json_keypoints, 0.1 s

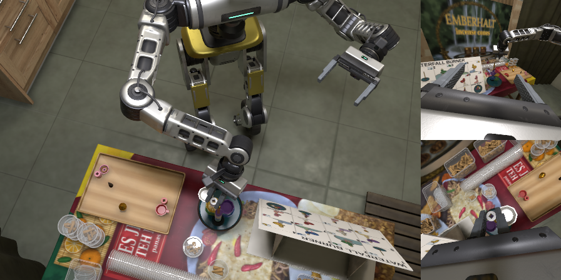R 576 -207 974, 33 -41 -85, -78 -63 0, 21. L 398 200 1128, 52 -84 -13, -85 -51 -13, 110. Camera 821 -287 2070, -36 10 -93, 26 97 0
{"right": {"points": [535.8, -158.3, 1075.7, 591.7, -194.6, 973.9, 559.8, -220.3, 973.8]}, "left": {"points": [335.3, 300.6, 1142.8, 343.0, 166.4, 1119.0, 453.5, 232.7, 1136.3]}}

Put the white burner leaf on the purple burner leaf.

{"right": {"points": [546.4, -136.9, 1078.7, 586.9, -186.8, 976.8, 569.2, -196.9, 976.7]}, "left": {"points": [335.2, 300.4, 1142.7, 343.0, 166.2, 1119.1, 453.5, 232.5, 1136.3]}}
